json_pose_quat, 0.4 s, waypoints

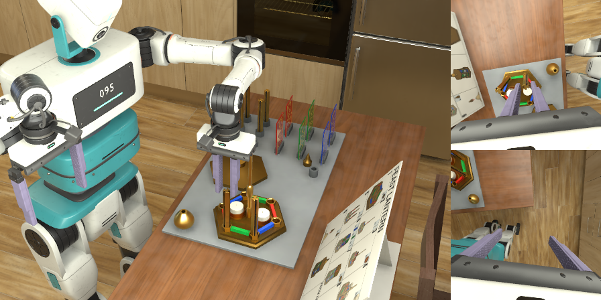R 274 -291 1167, 0 0 -100, 0 -100 0, 128. L 466 53 1045, 0 0 -100, -98 -22 0, 28. Base. Camera 1096 -835 1997, -46 65 -61, 82 57 -1
{"right": {"position": [0.274, -0.291, 1.167], "rotation": [0.000, 1.000, 0.000, 0.000], "gripper": 0.128}, "left": {"position": [0.466, 0.053, 1.045], "rotation": [0.001, 0.782, -0.624, 0.002], "gripper": 0.028}, "base": [0.000, 0.000, 0.000]}

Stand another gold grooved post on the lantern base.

{"left": {"position": [0.444, 0.065, 1.079], "rotation": [0.001, 0.787, -0.617, 0.001]}}
